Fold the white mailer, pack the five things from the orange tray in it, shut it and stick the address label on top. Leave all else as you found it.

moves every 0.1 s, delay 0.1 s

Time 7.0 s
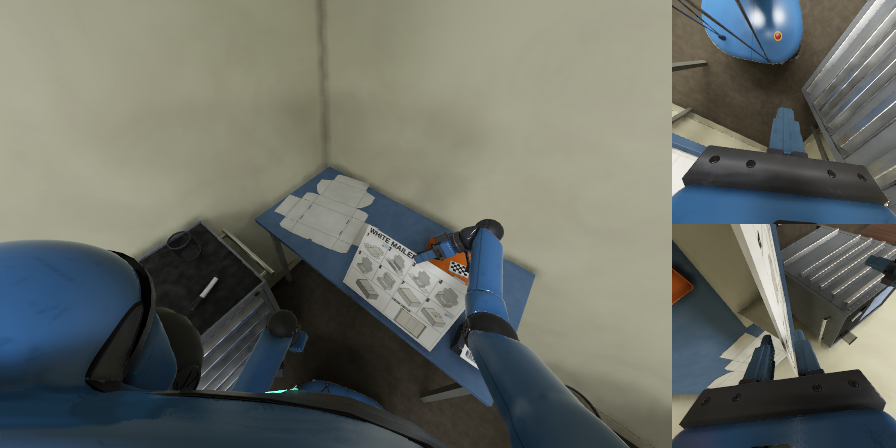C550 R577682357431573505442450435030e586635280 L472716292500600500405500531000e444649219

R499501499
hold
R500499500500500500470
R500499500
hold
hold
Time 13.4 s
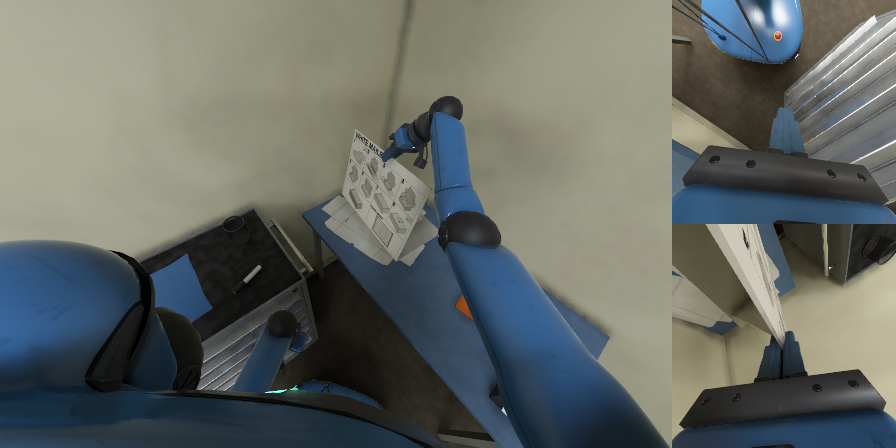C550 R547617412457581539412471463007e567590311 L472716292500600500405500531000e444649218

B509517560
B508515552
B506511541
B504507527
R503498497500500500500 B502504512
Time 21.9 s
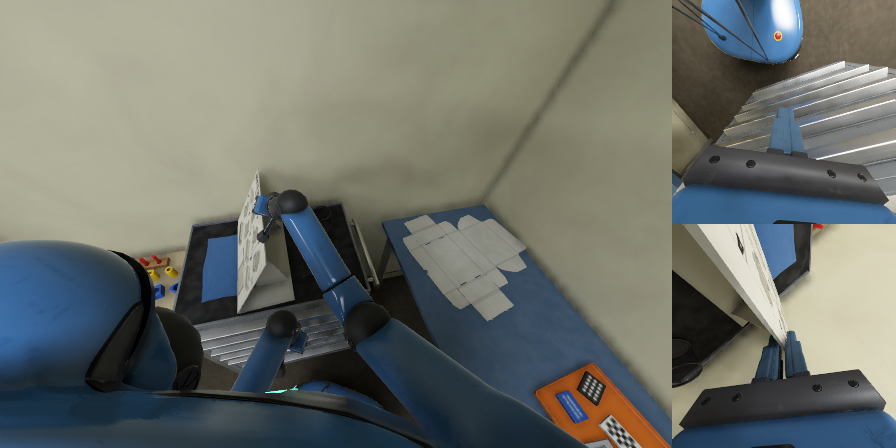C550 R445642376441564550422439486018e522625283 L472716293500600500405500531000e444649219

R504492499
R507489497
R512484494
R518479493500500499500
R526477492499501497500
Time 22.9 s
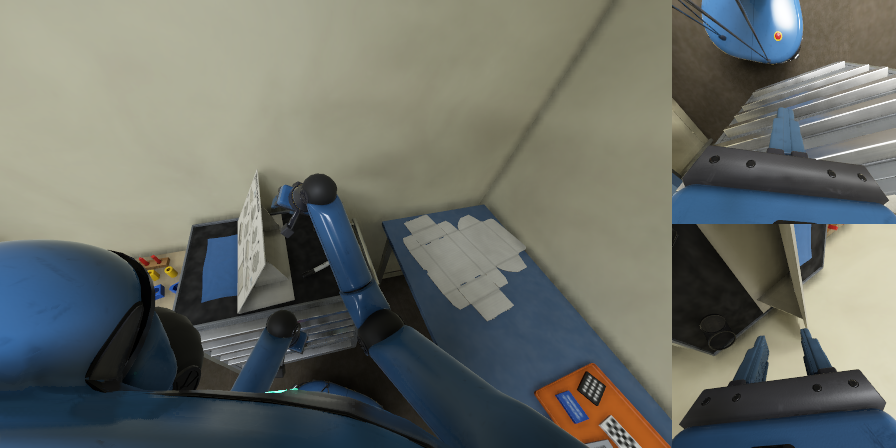C550 R469629368450571549416447491049e529631281 L472716292500600500405500531000e444649219

R538526478496502493500
R538528477496502492485
R538527477496502492500
R538526477496501493493
R538527477496501493500
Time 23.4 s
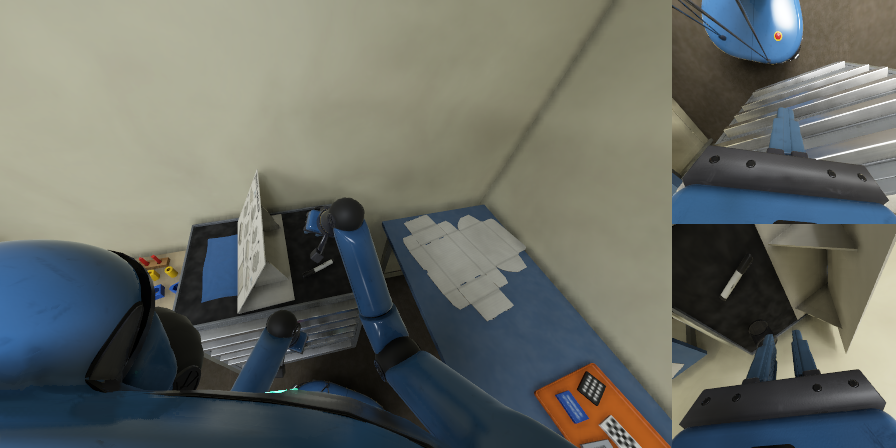C550 R490643355462580546409458497019e539642271 L472716293500600500405500531000e444649219

R538527478496502493494
R537527478496502493500
R538527478497502492500
R538526477497502492500
R538525478496502493497
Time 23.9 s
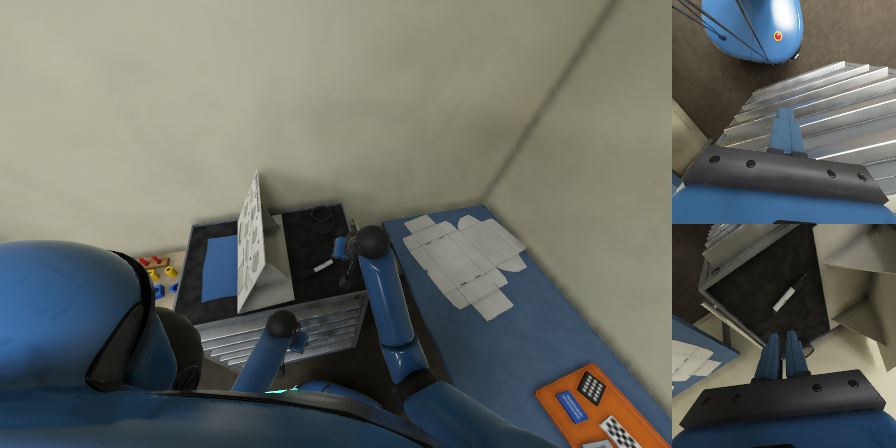C550 R512658343474587541404471503012e548651258 L472716292500600500405500531000e444649219

R538526478496502493500
R538526478496502493500
R538525478496502493500
R538524478497502493500
R537524478497502493500
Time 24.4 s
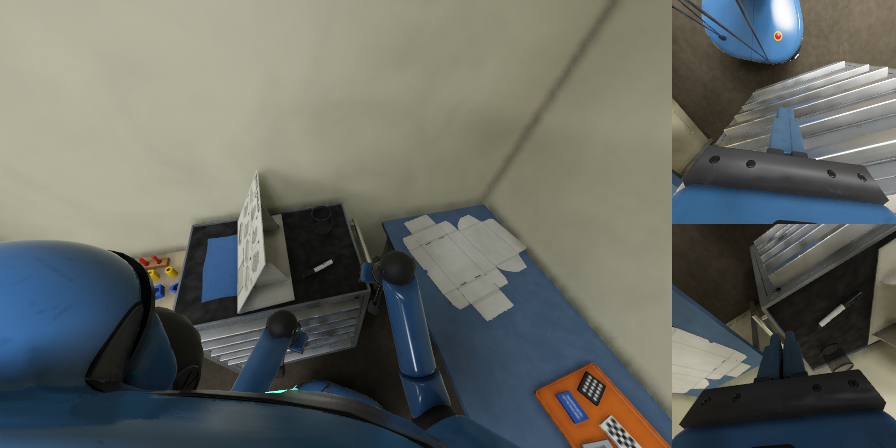C550 R533672330487593536402483508007e556657243 L472716292500600500405500531000e444649219

R537524479496502493503
R537525479496502492503
R537525479497502492493
R537525479497502493500
R534523479497502494500
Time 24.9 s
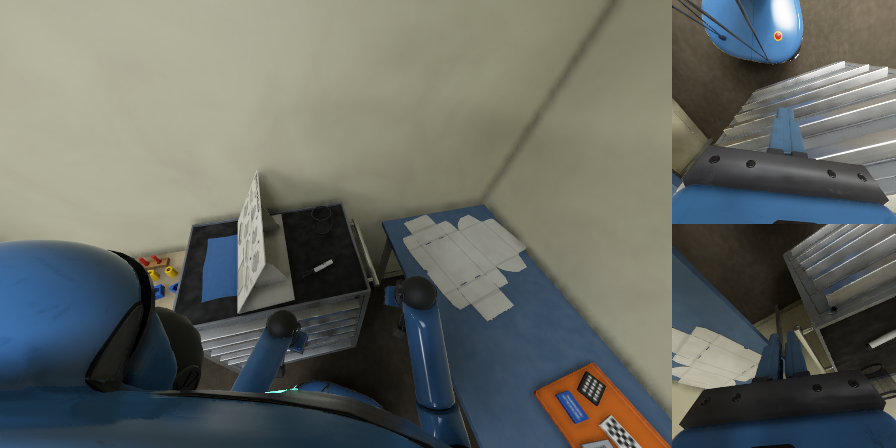C550 R554686318501595530401498512010e560659228 L472716292500600500405500531000e444649219

R526518484497501495500
R517511490498501496500
R509505495
hold
hold
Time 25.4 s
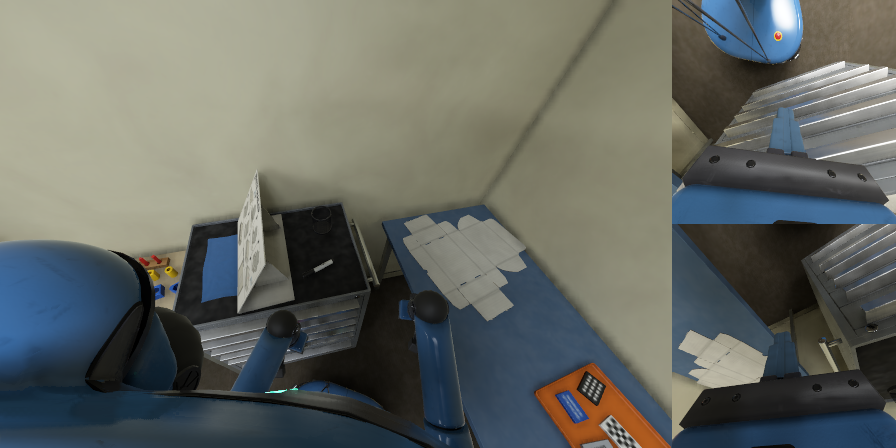C550 R565693312508596526401504514000e561659220 L472716293500600500405500531000e444649219

hold
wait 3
R500500501
hold
hold
hold
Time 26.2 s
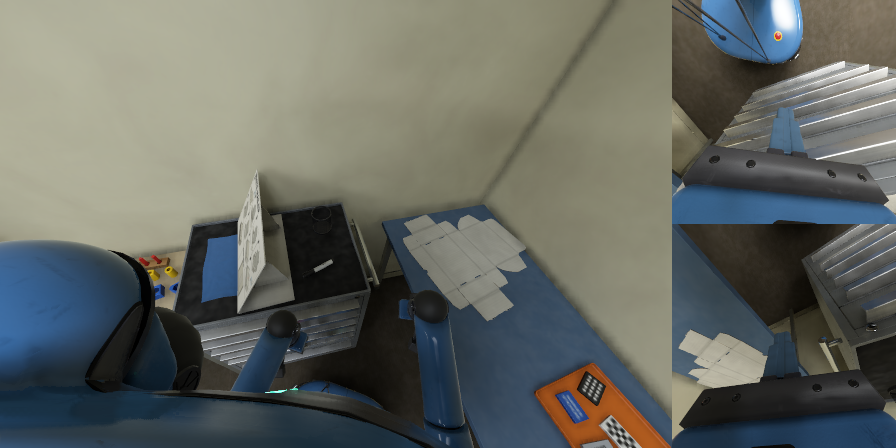C550 R565693312508596526401505514000e561659220 L472716293500600500405500531000e444649219

B502499497
B507495487
B514489472
B522483459
B528478448
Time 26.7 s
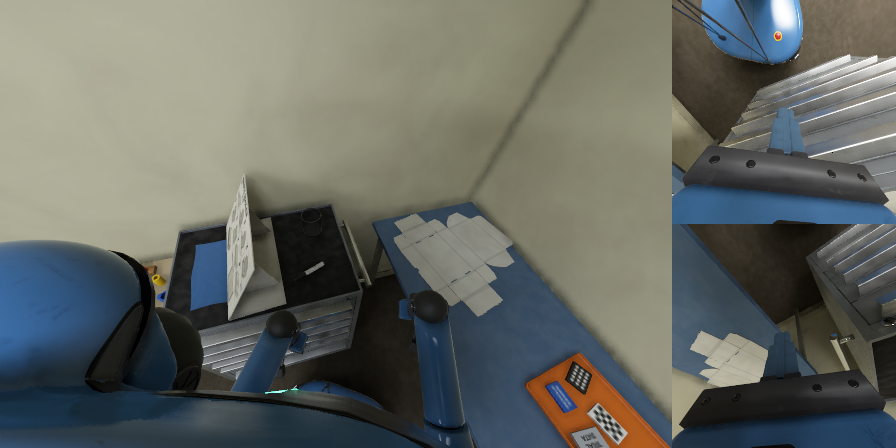C550 R566692313509596527401505514000e562659221 L473716293500600501405500531000e445650218

B532474439
B534471432
B536470429
B535471430
B533473434
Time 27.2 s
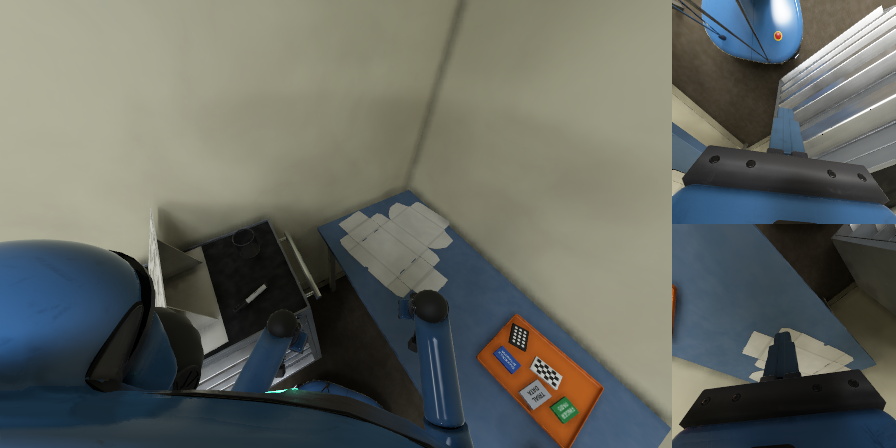C550 R564693312508596526401505514000e559659219 L472716292500600500405500531000e441649215

B530475440
B526479449
B520484461
B513490475
B506496489
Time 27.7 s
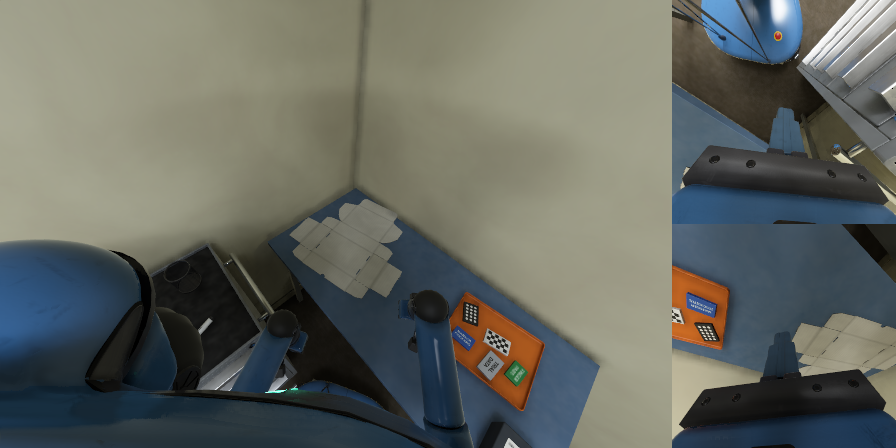C551 R564693312508596526401504514000e559659219 L471716292499600500405499531000e441649217

B505500497
B511502499
B520502499
B528502498
B533502497
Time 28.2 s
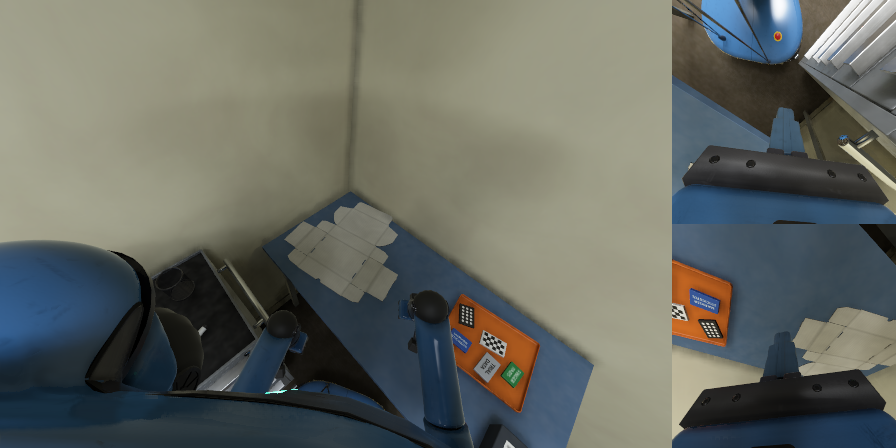C550 R565692313509596527401505514000e562659221 L473716294500600501405500531000e445650220

B535502497
B533502497
B529502497
B523502498
B515501499
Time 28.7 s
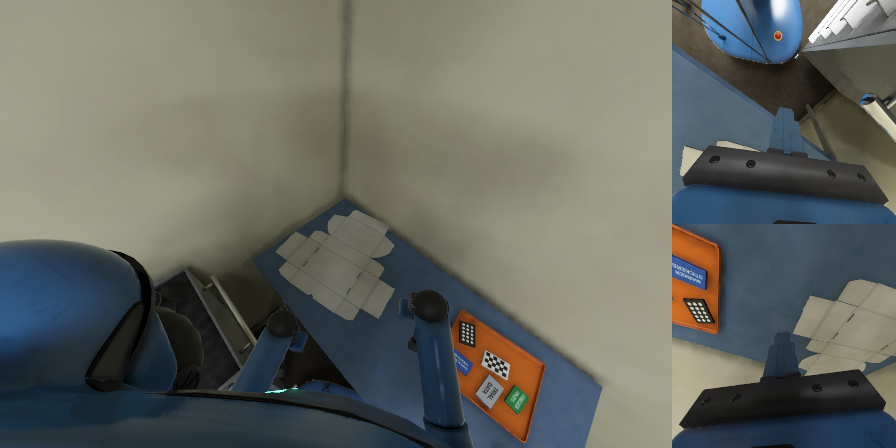C551 R564693312508596526401505514000e560659218 L472716292500600500405500531000e443649216

B506500499
hold
hold
hold
hold
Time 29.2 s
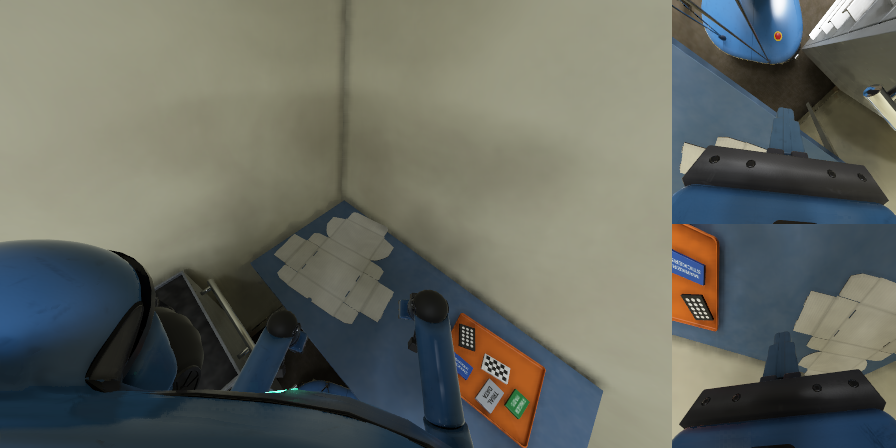C550 R564693312508596526401505514000e561659221 L472716293500600500405500531000e443650219

hold
hold
hold
hold
hold
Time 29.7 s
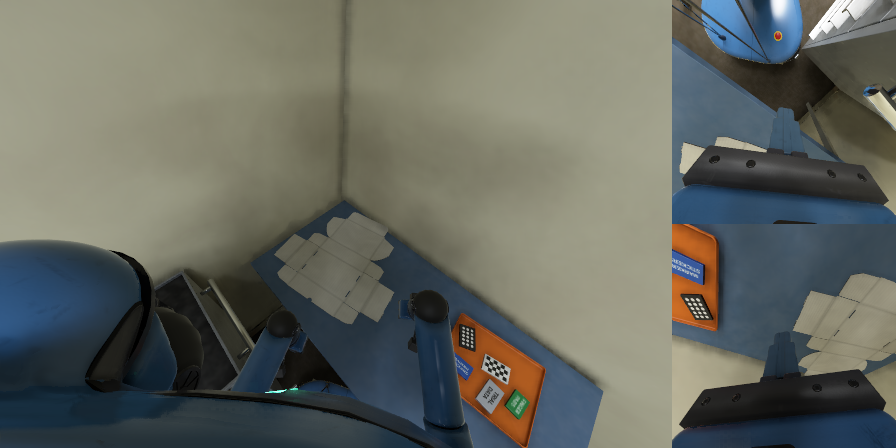C550 R565693312508596526401505514000e561659220 L472716292500600500405500531000e444649218

hold
R500504500e500504500 L500504500e500504500
R500512501e500512500 L500512500e500512500
R500519500e500519500 L500519501e500519500
R500523500e500521499 L500523500e500521500
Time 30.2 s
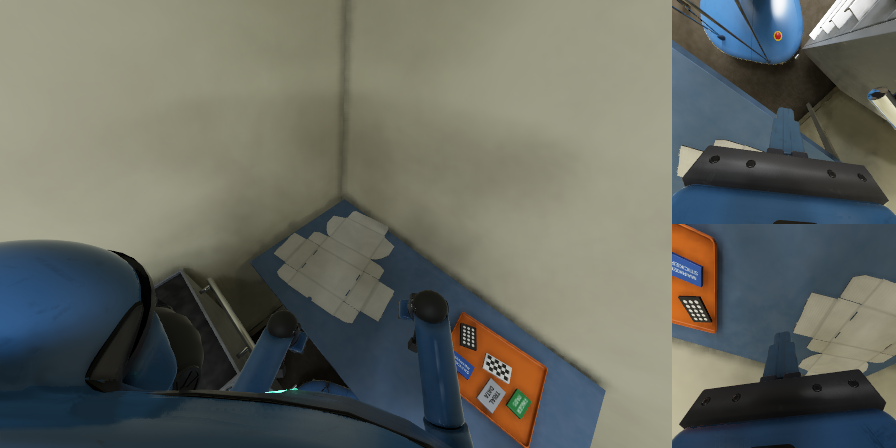C550 R565693312508596526401505514000e561658220 L472717292500600500405500531000e444648219

R500524500e500520499 L500524500e500521500
R500522500e500520499 L500522500e500520500
R500520499e500520500 L500520500e500520500
R500517500e500520501 L500517500e500520500
R500509500e500516502 L500509500e500515499
